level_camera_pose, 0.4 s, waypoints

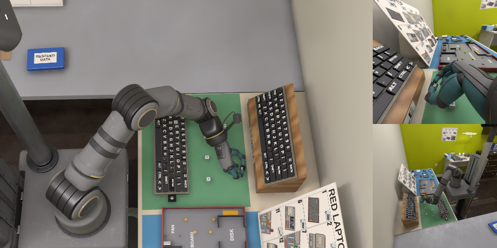R 219 1400 525, 74 66 -14, -19 0 -98, 6, tips 15 25 90, 15 50 92, 6 37 57. Base. Camera 1443, 3 90 43, 100 -4 0
R555850381574566486481500402006t500500500i500500500m500500500 B500500500

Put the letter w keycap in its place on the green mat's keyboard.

R553848392572565525532500405004t500501499i500498499
